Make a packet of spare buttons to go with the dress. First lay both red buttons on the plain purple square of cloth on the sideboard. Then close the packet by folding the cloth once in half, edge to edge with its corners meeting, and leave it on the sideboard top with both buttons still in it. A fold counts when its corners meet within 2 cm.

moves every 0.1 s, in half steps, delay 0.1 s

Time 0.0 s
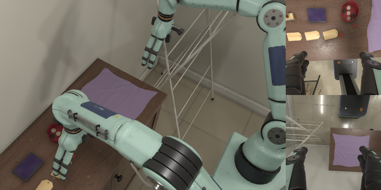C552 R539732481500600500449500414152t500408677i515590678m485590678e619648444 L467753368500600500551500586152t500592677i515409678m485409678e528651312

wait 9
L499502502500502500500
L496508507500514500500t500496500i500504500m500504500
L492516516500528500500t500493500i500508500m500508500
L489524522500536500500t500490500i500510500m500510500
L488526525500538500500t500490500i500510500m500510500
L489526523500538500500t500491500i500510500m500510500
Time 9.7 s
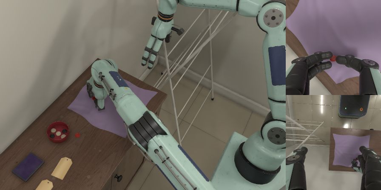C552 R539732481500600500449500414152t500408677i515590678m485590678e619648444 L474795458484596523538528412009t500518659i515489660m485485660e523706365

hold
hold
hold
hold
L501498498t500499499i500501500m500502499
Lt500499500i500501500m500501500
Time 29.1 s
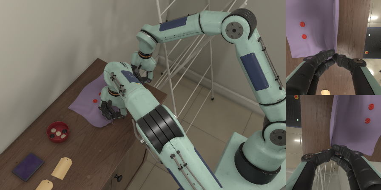C552 R524779478497600503411496546000t500494675i515504678m485500675e595662445 L495779428496600505589506455000t500509676i515495678m485495678e526673348

L500500500
hold
hold
hold
hold
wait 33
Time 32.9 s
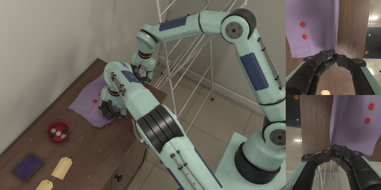C552 R524779478497600503411496546000t500494675i515504678m485500675e595662445 L495779428496600505589506455000t500509676i515495678m485495678e526673348

hold
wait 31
R488482507501500503500 L486482511503500504500
R470466516504500506500 L469464523508500506500
R453454528506500510500 L449452531511500510500
R440456535506500510500 L434454535514500513500
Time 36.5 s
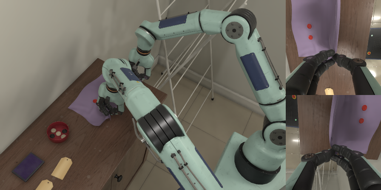C552 R519773482493600505412491546000t500494675i515504678m485500675e594662445 L490773432492599509589512455000t500509676i515495678m485495678e526673348

R429464541508500511500 L423462540515500514500
R424476543509500513500 L417472542517500515500
R420492546511500514500 L416492544519500516500
R422508546511500514500 L418512545519500516500
R425528544509500513500 L424530543519500516500
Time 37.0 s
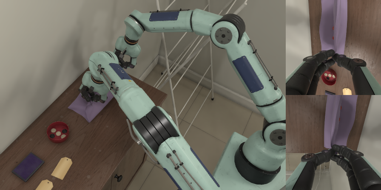C552 R499769493482598512413479545000t500494675i515504678m485500675e585672446 L468768443480595523586529458000t500509676i515495678m485495678e523680351

R430540539509500513500 L429542541517500515500
R439548535509500513500 L436552536515500514500
R442550532508500511500 L440558531514500513500
R449554526506500510500 L448558528513500511500
R456554521505500509500 L457554524511500510500
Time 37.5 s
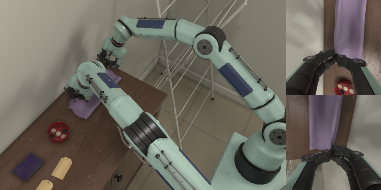C552 R482780502474595518415469543000t500494675i515504678m485500675e575689448 L452781452470589534582543462000t500509676i515495678m485495678e518695355

R468550520505500507500 L468550520509500509500
R473544518504500506500 L477546515508500506500
R480538513 L480538508505500504500
R488530507503500504500 L482528505503500504500
R496516505 L490514502
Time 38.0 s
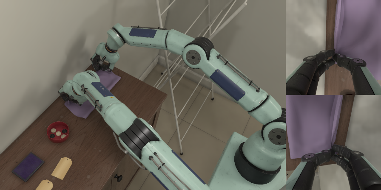C552 R476791505470593520417464542000t500494675i515504678m485500675e571701449 L445791455465586538580548464000t500509676i515495678m485495678e517706358

L497504501502500501500
R500500500 L500500500502500501500
hold
hold
hold
hold
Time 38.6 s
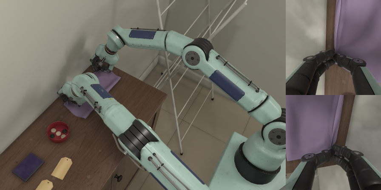C552 R476792506469593521417463542000t500494675i515504678m485500675e571701449 L444792456465585539580549465000t500509676i515495678m485495678e516706358

hold
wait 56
R499500502 L499498502i500520490
R496498503t500515491i500488493m500493496 L496496503t500482490i500513493m500513493
R493496505t500497498i500505498m500510501 L496494505t500500497i500496498m500496498
R491490505t500482501i500519500m500518502 L494492504t500516500i500481500m500481500
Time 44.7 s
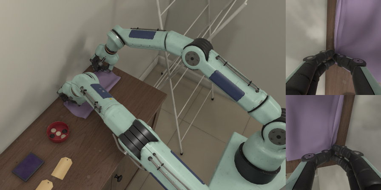C552 R475792506470593521417463542000t500494675i515505677m485500675e570703449 L444791456465585539580549465000t500509676i515495678m485495678e516707358

R492484503t500480502i500522501m500525503 L493484505t500519501i500478501m500479501
R493474501t500481503i500519502 L493474505t500518502i500481501m500481502
R497458501t500491501i500508501 L496462503t500507501i500492501m500492501
R507444499 L502454496i500498500
R528428493496500494500 L509440482e492446476
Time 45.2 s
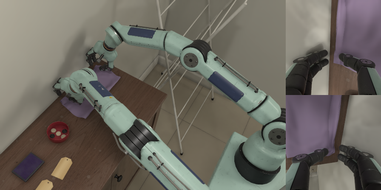C552 R474785507469593521417463542032t500472677i515527678m485525678e570700448 L443785457465585539580549465033t500528677i515473678m485473678e517705358

R548422488491500487500 L518434469497500496500e494430462
R570424481485500480500 L525436452489500490500
R586436473480500472500 L533448441480500481500
R591446473479500470500 L541458435474500476500
R586454473481500471500 L542464432472500475500
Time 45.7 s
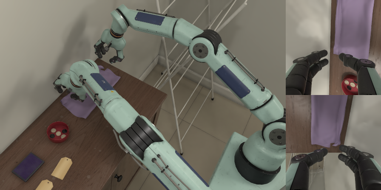C552 R490767502484598511413481545033t500471677i515527678m485526678e576687448 L449770446472591532583539461032t500528677i515473678m485473678e517690351

R570462476483500476500 L545468431472502475500
R552472481487500480500 L543468430472500475500
R528486487493500488500 L541472435472500475500
L539476443473500478500
L534480452478500481500
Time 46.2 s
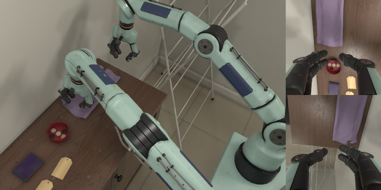C552 R504759498499600501411499546033t500471677i515527678m485526678e578684447 L460762428491599510588512455032t500528677i515473678m485473678e519686351

R500500500498500499500 L526482464483500485500
R500500500 L513490478
L508498493495500496500
hold
hold
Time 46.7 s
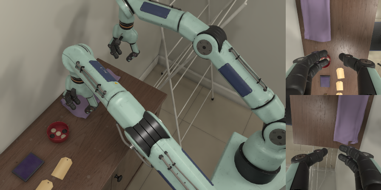C552 R504760498500600500411500546033t500471677i515527678m485526678e577685448 L465759422500600501589500454032t500528677i515473678m485473678e520686352

hold
R487506500503500504500t500504500i500496500m500497500 L489510513506500505500t500496500i500504500m500504500
R470514501506500510500t500507500i500493500m500493500 L479520530514500513500t500492500i500507500m500508500
R456522503510500516500t500510500i500490500m500490500 L469528545520500519500t500489500i500510500m500510500
R449528509513500520500t500507500i500494500m500494500 L463530553524500523500t500494500i500505500m500506500
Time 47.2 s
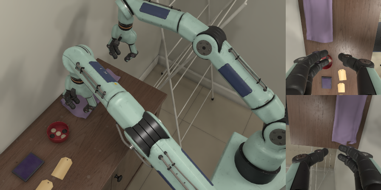C552 R500762498496600503411495546023t500476677i515522678m485522678e577685447 L462762426494600506589508454022t500523677i515478678m485478678e519686351

R439534510515500523500t500505500i500494500m500495500 L459532556528500525500t500494500i500505500m500506500
R431540509516500526500t500502499i500498499m500498499 L459532558530500526500t500497499i500502499m500502499
R427542509516500526500t500509496i500492497m500492497 L459532558530500526500t500491497i500507498m500507498
R426542511516500526500t500502500i500498500m500497500 L459532558530500526500t500499500i500503500m500502500
R430544511515500528500t500504499i500497499m500498499 L461534557530500526500t500497499i500502499m500503499
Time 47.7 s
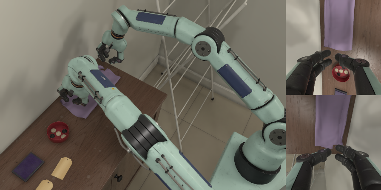C552 R483771501476596515414472543004t500486675i515513677m485513676e574688446 L451770441474592528584536459004t500512675i515486677m485486677e517687349

R435546510516500526500t500508497i500493498m500494498 L462536555528500525500t500503501i500500501m500499501
R447552508511500519500t500498501i500501501m500501501 L461544557523500518500
R458560504t500502500i500498500m500498500 L459556558514502511500
R473560505t500494503i500504502m500504502 L466566543508500506500
R486548502i500503501 L481566524
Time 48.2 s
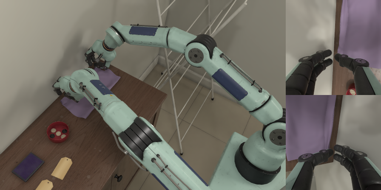C552 R468785503463590523420457541000t500489675i515511677m485511677e569699446 L440782455461581543577554467006t500515676i515486678m485486678e515703356

R496532500 L493550510
R498524499 L496534503
R499516502 L497522501
hold
Li500497501m500497501
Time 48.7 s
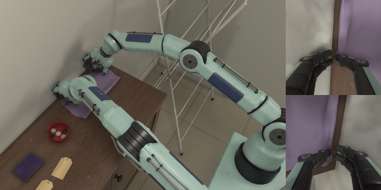C552 R467792503463590523420456540006t500485676i515513678m485513678e568703447 L439791457460580544577556468004t500515676i515488678m485488678e515708357

R500500500
hold
R500502500 L498502499i500496501m500496501
R503506499 L501504498
R505506498 L504504497m500496501e494500490
R506504496 L507504495i500497501e495492491
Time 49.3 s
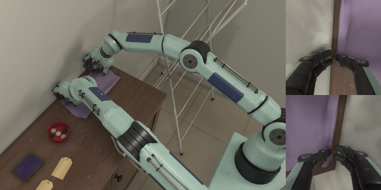C552 R468792503462590523420456540006t500485676i515514678m485514678e569702447 L439792457460580544576556468006t500515676i515486678m485486678e515708357

R509500495 L511500492e499482493
R510498494 L515498492i500501500m500501500e501478494
R511498496 L515500492
R511500496 L512500493i500502499
L509500495m500501500
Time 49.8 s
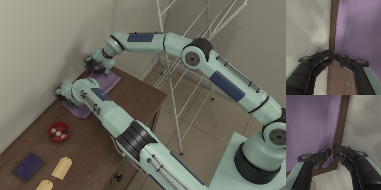C552 R470792502462590523420456540006t500485676i515514678m485514678e570698447 L442792455460580544577556468007t500515676i515485679m485485678e515703355

R504498500
L501500498
hold
hold
hold
R501502498t500498500i500502500m500502500 L504502497t500502500i500498500m500499499
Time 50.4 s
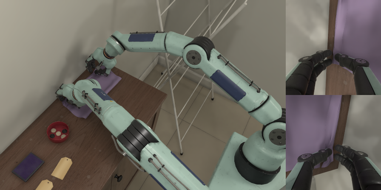C552 R471792502462590523420456540006t500485676i515514678m485514678e570698447 L443792455460580544577556468006t500515676i515486678m485486678e515702355

R504500497t500494500i500505500m500505500 L507502495t500506500i500495500m500495499
R504498497t500491500i500509500m500508500 L508498497t500511501i500492500m500492500
R504496497t500486500i500511500m500510500 L505494498t500516501i500490500m500489500
R504490497t500487500m500509500 L504488500t500516501i500492500
R505480498t500488501 L504478497t500514501
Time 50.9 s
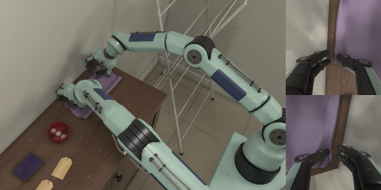C552 R471791501462590523420456540025t500476676i515523678m485523678e571696447 L444791454460580544577556468024t500524676i515477678m485477678e516700354

R508464497t500492501 L507464495t500510501
R512452497t500500501 L511452492t500502500i500499500
R524442496496500494500t500504500 L520446481495500496500t500495500
R539438497493500488500t500505500 L526444470489500490500t500494500
R559440498487500480500 L528448460481500484500t500495500
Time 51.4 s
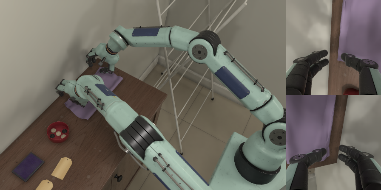C552 R476781500465591522419458541035t500469677i515526678m485527678e575687446 L447781451461582543578554467035t500532677i515474678m485474678e517689350

R575446497484500474500 L532456453477500480500
R583454498481500471500 L533464450474500476500
R584458496481500471500 L535468450472500475500
R578462496483500472500 L535470450472500475500
R569466496484500474500 L533468450472500475500
